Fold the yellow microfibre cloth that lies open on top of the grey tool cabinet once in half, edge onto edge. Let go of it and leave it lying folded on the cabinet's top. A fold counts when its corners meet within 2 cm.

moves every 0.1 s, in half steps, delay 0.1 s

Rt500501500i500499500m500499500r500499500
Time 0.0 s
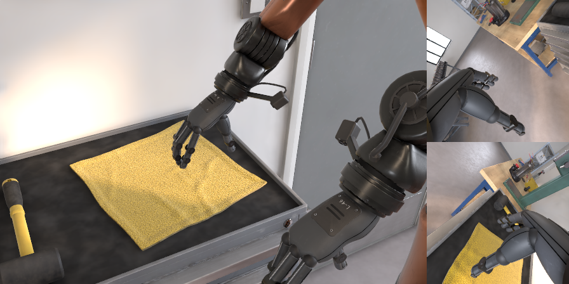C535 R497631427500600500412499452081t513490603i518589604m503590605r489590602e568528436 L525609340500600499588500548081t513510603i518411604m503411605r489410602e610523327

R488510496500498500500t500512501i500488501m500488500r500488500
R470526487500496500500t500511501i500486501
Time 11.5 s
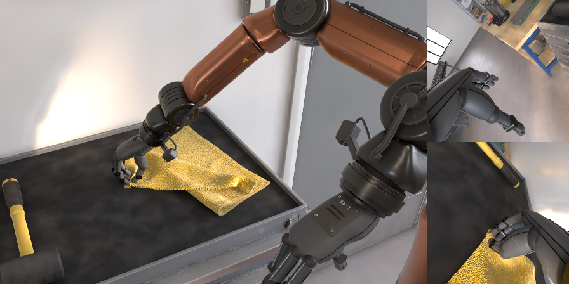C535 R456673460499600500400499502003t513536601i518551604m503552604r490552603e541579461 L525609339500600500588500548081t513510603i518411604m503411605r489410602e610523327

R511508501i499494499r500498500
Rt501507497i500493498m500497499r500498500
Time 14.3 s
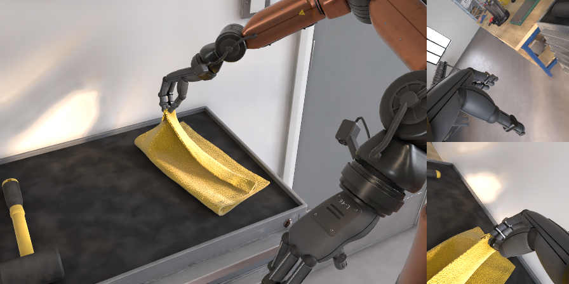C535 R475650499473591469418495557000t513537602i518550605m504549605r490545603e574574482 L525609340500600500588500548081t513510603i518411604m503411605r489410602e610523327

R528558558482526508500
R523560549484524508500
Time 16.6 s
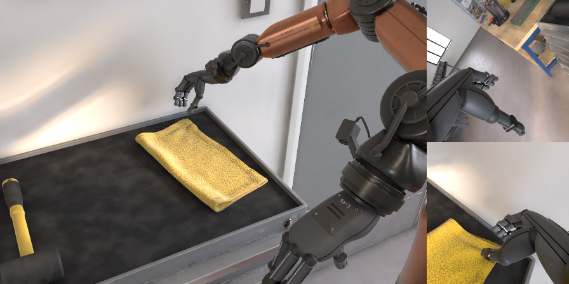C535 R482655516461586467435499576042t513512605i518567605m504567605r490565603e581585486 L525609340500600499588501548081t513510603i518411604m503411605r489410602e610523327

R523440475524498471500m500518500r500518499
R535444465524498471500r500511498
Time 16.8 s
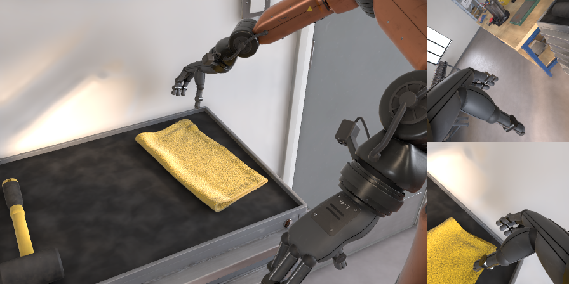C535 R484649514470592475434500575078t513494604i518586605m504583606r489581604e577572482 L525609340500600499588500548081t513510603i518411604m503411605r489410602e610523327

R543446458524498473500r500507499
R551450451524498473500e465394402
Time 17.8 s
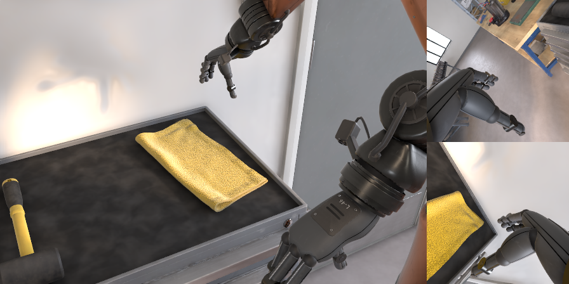C535 R501634498500600500433500574081t512490603i518589604m504590605r489590602e568536451 L525609340500600499588500548081t513510603i518411604m503411605r489410602e610523327

hold
hold
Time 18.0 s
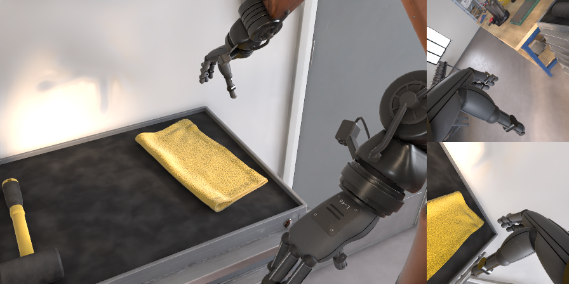C535 R501634498500600500432500574081t512490603i518589604m504590606r489590602e568536452 L525609340500600499588500548081t513510603i518411604m503411605r489410602e610523327

hold
hold
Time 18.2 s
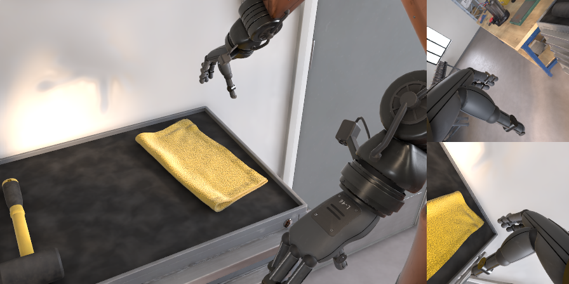C535 R501634498500600500432500574081t512490603i518589604m504590605r489590602e568536452 L525609340500600499588500548081t513510603i518411604m503411605r489410602e610523327

hold
hold
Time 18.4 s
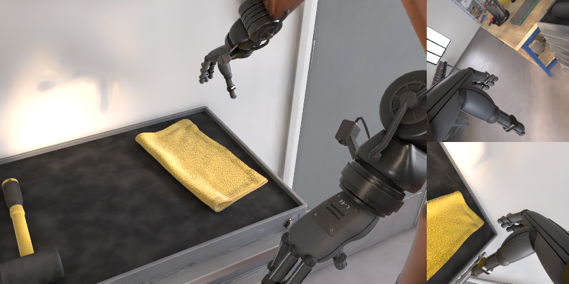C535 R501634498500600500432500574081t512490603i518589604m504590606r489590602e568536452 L525609340500600499588500548081t513510603i518411604m503411605r489410602e610523327

hold
hold
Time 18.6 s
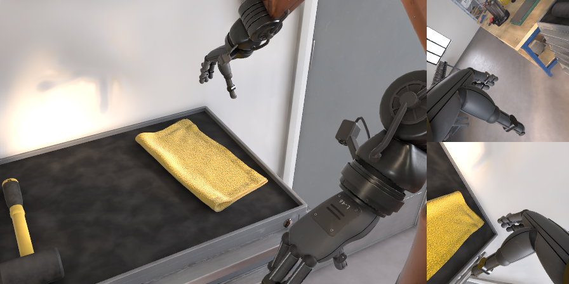C535 R501634498500600500432500574081t512490603i518589604m504590606r489590602e568536452 L525609340500600499588500548081t513510603i518411604m503411605r489410602e610523327

done
